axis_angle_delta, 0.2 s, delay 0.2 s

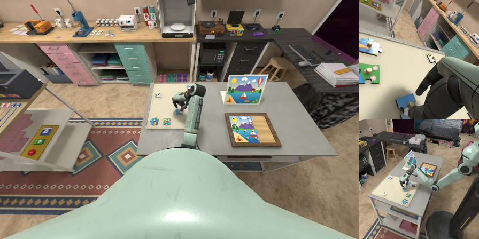R 650 -6 56, 0 0 -100, 65 76 0, 14, tips 19 33 149, 21 79 150, 8 52 90, -14 48 79. Base. Head 0 57. Camera 99 -18 754, 54 1 -84, 0 -100 -1

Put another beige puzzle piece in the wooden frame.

position: 0.0 0.0 -1.7; rotation: 0.15 0.10 0.98 0.3; thumb: 0.0 0.0 0.0; index: 0.0 0.0 0.0; middle: 0.0 0.0 0.0; ring: 0.0 0.0 0.0
base: 0.0 0.0 0.0
